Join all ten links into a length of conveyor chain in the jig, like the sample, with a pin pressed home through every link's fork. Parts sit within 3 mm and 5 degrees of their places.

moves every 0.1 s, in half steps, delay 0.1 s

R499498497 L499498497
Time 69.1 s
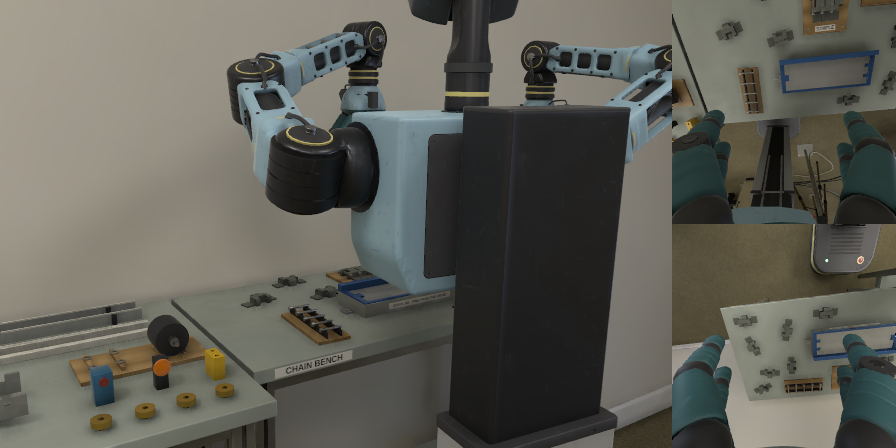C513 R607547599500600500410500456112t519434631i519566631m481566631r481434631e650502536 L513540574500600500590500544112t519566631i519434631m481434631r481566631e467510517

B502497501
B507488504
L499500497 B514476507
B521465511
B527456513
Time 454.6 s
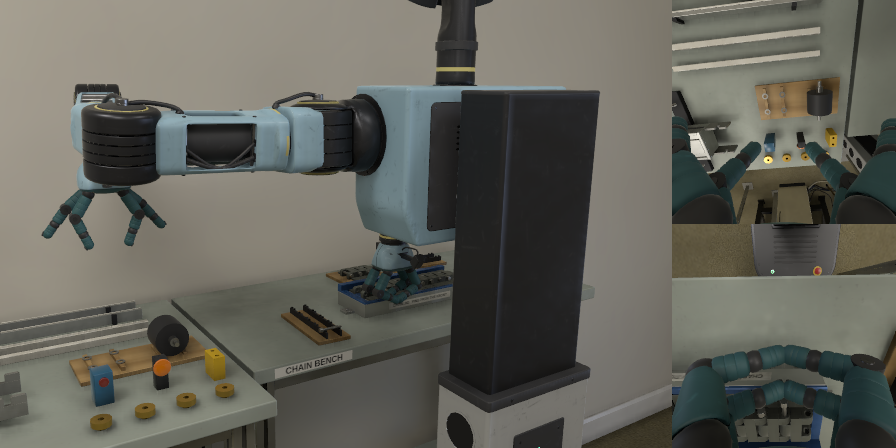C513 R529617566500600500415500448000t519495608i519505608m481505608r481495608e593553607 L403570515500600500590500543112t519592615i519408615m481468631r481531632e435524446

hold
hold
R502500501
R500502504
R497502510
R494502511
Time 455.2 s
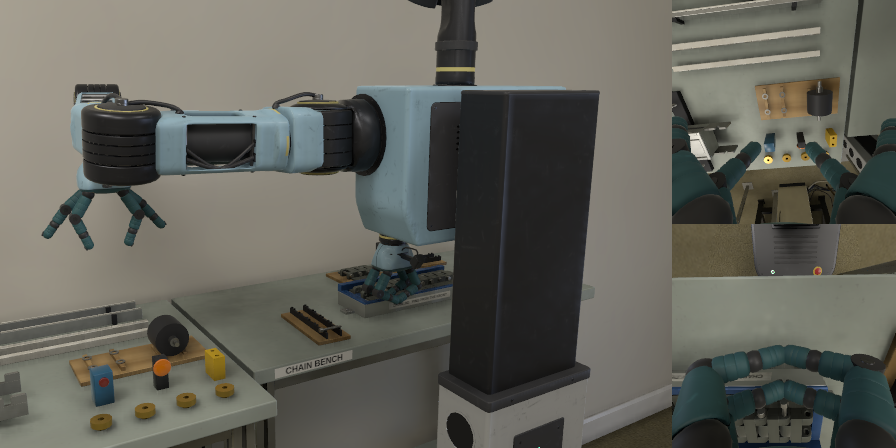C513 R529618566500600500415500448000t519495608i519505608m481505608r481495608e593553607 L403570515500600500590500543112t519592615i519408615m481468631r481531632e435524446

R494502511
R494502511
R496500511
R497500510
R497500510
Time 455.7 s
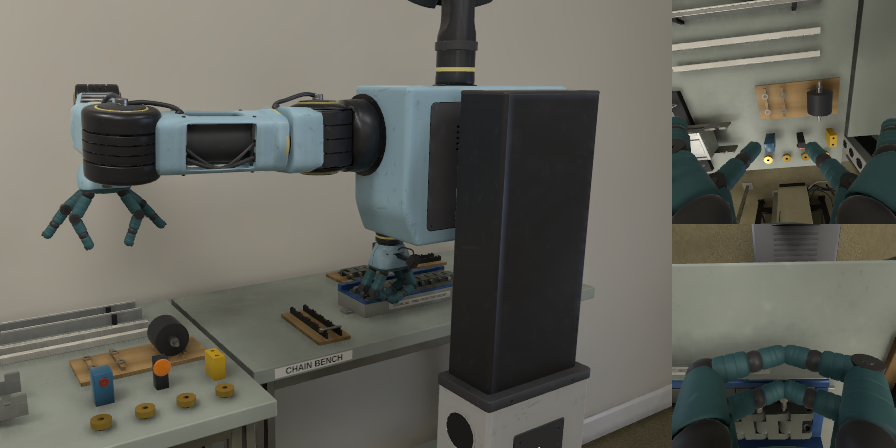C513 R527618568500600500415500448000t519495608i519505608m481505608r481495608e593553607 L403570515500600500590500543112t519592615i519408615m481468631r481531632e435524446

R496500511
R493500512
R492500514
R491500516
R492500519
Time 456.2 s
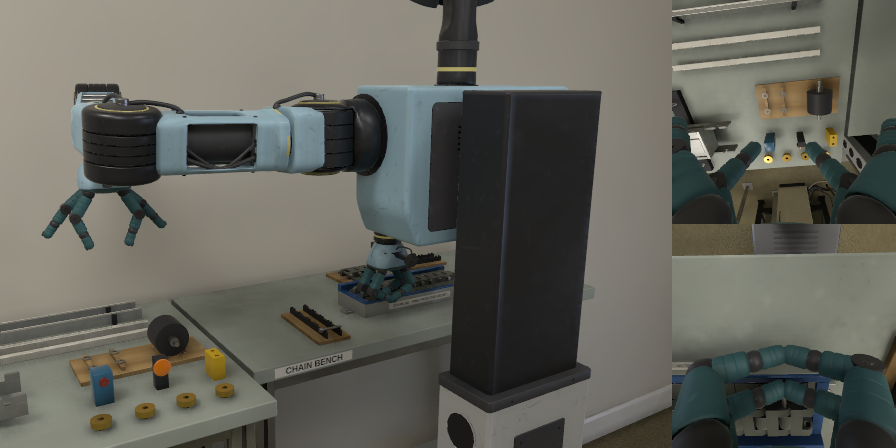C513 R527618570500600500415500447000t519495608i519505608m481505608r481495608e592552607 L404569514500600500590500543112t519592615i519408615m481468631r481531632e435524446

R492500519
R493502517
R494502515
R495500513
R495500513
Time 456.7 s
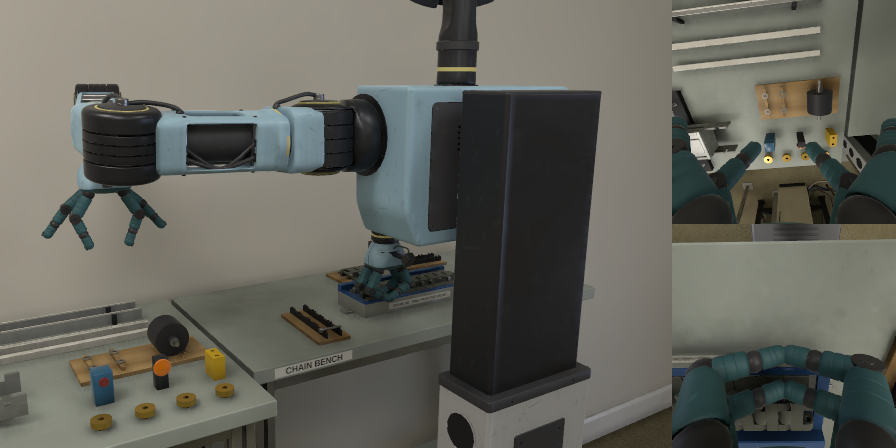C513 R525618572500600500415500447000t519495608i519505608m481505608r481495608e592552607 L404570514500600500590500543112t519592615i519408615m481468631r481531632e435524446

R495500513
hold
R496500511
hold
R493500512
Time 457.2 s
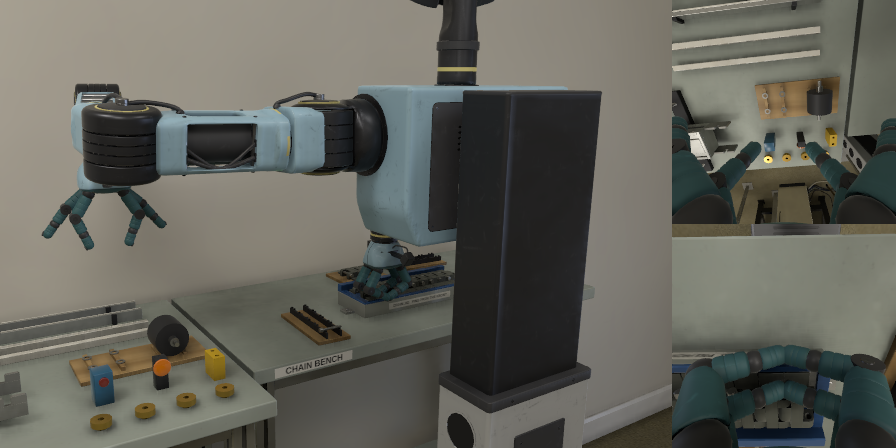C513 R525618572500600500415500447000t519495608i519505608m481505608r481495608e592552607 L404569514500600500590500543112t519592615i519408615m481468631r481531632e435524446

hold
hold
R498502508
R502502505
R504502500
R505500496
